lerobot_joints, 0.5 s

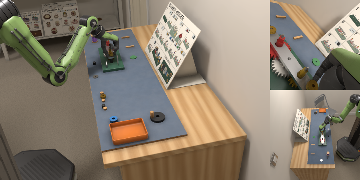R joints 18 8 113 -95 12, 540 -216 78, -1 -1 -100, 98 -21 -1, 15, tips 17 26 124, 15 66 126, 7 45 69, -10 41 62. Torso joints 700. Base. Camera -373 -1304 780, 58 60 -55, 68 -73 -6
{"j1.pos": 18.0, "j2.pos": 8.2, "j3.pos": 112.5, "j4.pos": -94.9, "j5.pos": 12.1, "grip.pos": 15, "thumb_x.pos": 16.9, "thumb_y.pos": 26.0, "thumb_z.pos": 124.5, "index_x.pos": 14.8, "index_y.pos": 66.2, "index_z.pos": 125.7, "middle_x.pos": 6.9, "middle_y.pos": 45.3, "middle_z.pos": 69.3, "ring_x.pos": -10.0, "ring_y.pos": 41.5, "ring_z.pos": 62.5, "t1.pos": 700.3, "forward.pos": 0.0, "left.pos": 0.0, "turn_left.pos": 0.0}

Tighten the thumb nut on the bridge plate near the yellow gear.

{"j1.pos": 18.0, "j2.pos": 8.2, "j3.pos": 112.5, "j4.pos": -94.9, "j5.pos": 12.2, "grip.pos": 2, "thumb_x.pos": 1.5, "thumb_y.pos": 35.4, "thumb_z.pos": 124.0, "index_x.pos": 29.7, "index_y.pos": 57.0, "index_z.pos": 124.7, "middle_x.pos": 6.9, "middle_y.pos": 45.2, "middle_z.pos": 68.6, "ring_x.pos": -10.0, "ring_y.pos": 41.5, "ring_z.pos": 62.2, "t1.pos": 700.3, "forward.pos": 0.0, "left.pos": 0.0, "turn_left.pos": 0.0}
